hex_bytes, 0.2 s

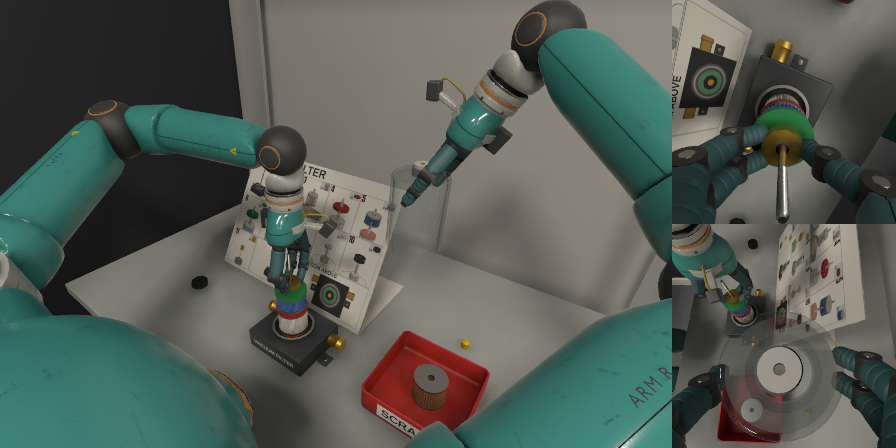R 134 226 519, -42 87 27, 54 -1 84, 82, tips 0 -53 145, 12 47 147, -12 46 147. L -81 409 517, -1 100 -1, -31 -1 -95, 23, tips 0 20 145, 12 -21 146, -12 -19 146. Base. Camera 563, 0 50 87, 100 0 0

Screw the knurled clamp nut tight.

8008008008008008007778008008008008008008008008007F4801800816805D9CEFD800800800800800800800800800800800800
